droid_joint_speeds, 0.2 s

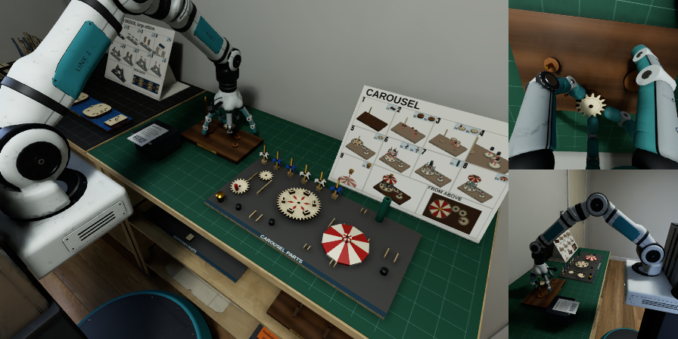R joints -5 47 85 3 47 -39, 672 66 49, 1 3 -100, 73 68 3, 39, tips 0 -31 133, 89 -29 145, 15 20 132, -16 21 133, -89 -29 145. Torso joints 684. Base. Camera -31 -570 644, 61 45 -65, 60 -80 1

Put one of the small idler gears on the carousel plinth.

[-0.02, 0.04, -0.02, -0.04, -0.02, 0.02, 0.84, 0.000, 0.000, 0.000, 0.000, 0.000, 0.000, 0.000, 0.000, 0.000, 0.000, 0.000, 0.000, 0.000, 0.000, 0.000, 0.000, 0.000, 0.000, 0.00]
